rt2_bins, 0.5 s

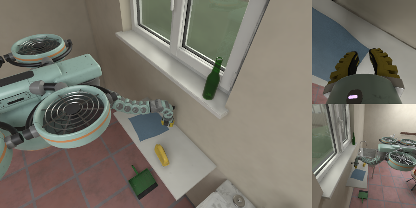R 670 -161 932, 14 11 -98, 59 -81 0, 27. Camera 113 -753 1961, 42 56 -71, 81 -59 2

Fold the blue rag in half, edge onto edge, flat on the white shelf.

0 125 127 95 129 126 128 182
